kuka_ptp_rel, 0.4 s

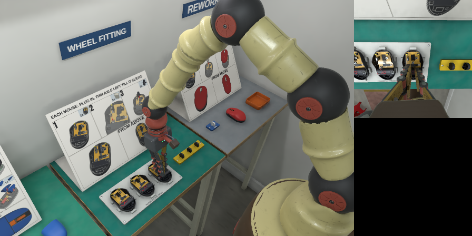R joints 2 34 21 101 2 35 3, 530 -14 41, -17 2 -98, -12 -99 0, 10. Torso joints 258. Base. Camera 149 563 910, 38 -65 -66, -82 -56 8

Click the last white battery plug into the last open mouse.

PTP_REL {A1 0.02, A2 -1.65, A3 -0.32, A4 0.88, A5 0.13, A6 0.78, A7 -0.15}
GRIP(10.2)
